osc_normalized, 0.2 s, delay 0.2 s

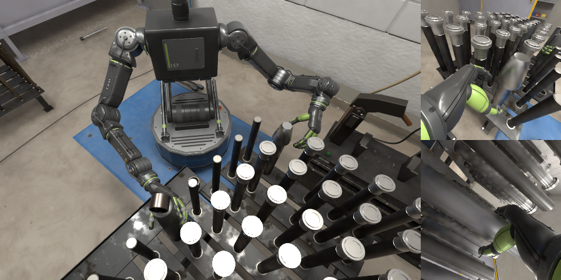R 719 -103 222, 99 -8 -6, 8 100 -5, 81, tips 15 -1 124, 21 95 125, 4 94 125, -12 95 122, -27 95 107. L 442 393 258, 8 -70 -71, -100 -10 -1, 76, tips 15 -1 125, 21 -93 126, 4 -93 125, -12 -93 122, -27 -91 109. Camera 912 13 963, -56 7 -82, 11 99 0

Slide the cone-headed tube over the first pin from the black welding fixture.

[-0.248, -0.008, -0.002, -0.004, 0.005, 0.066, -0.74, 0.000, 0.000, 0.000, 0.000, 0.000, 0.000, 0.000, 0.000, 0.000, 0.000, 0.000, 0.000, -0.001, -0.005, 0.008, 0.000, 0.000, 0.000, 0.000, 0.000, 0.000, -0.59, 0.000, 0.000, 0.000, 0.000, 0.000, 0.000, 0.000, 0.000, 0.000, 0.000, 0.000, 0.000, 0.000, 0.000, 0.000]
